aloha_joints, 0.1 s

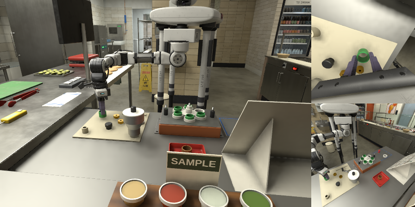R joints 72 89 -88 93 -91 92 -115, 731 -240 42, 0 0 -100, -69 -72 0, 36. Torso joints 637. Base. Camera 1449 338 418, -87 -35 -36, -38 93 1
[1.263, 1.551, -1.536, 1.624, -1.592, 1.610, -2.016, 0.32, 0.637, 0.000, 0.000, 0.000]

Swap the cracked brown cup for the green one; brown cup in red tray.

[1.258, 1.593, -1.496, 1.621, -1.548, 1.648, -2.011, 0.23, 0.637, 0.000, 0.000, 0.000]
